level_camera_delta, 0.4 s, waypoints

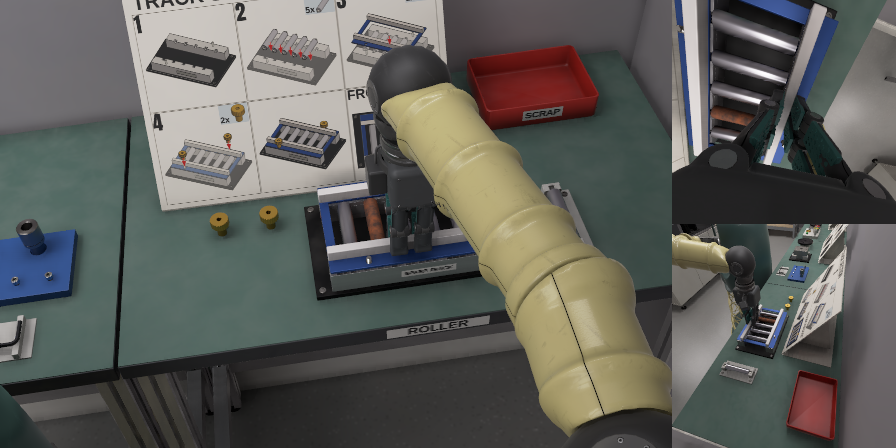R 36 781 675, -1 100 -1, 13 -1 -99, 12. Camera 1700, -5 74 67, 100 7 0

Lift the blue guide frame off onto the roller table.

R500488501501500500489
